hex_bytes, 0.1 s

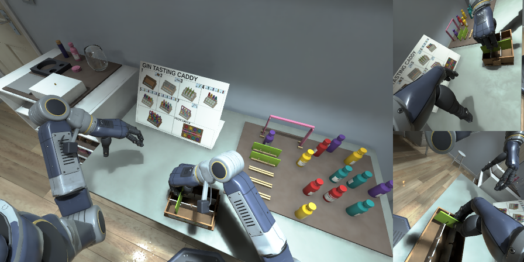R -51 608 229, -7 100 -5, -95 -5 31, 0, tips 14 40 124, 23 52 125, 6 53 126, -10 43 56, -22 42 51. L -249 528 352, 0 100 0, -92 0 -39, 96, tips 15 12 123, 21 -106 124, 4 -106 125, -13 -107 122, -28 -104 102. Base. Camera 710, 0 78 63, 100 0 0

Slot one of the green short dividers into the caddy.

8047FD8157FD7F47FFFFF800800800800800800800800800800800800800800800800800800800800800000800800800800800800800800800800800800800800800800800800
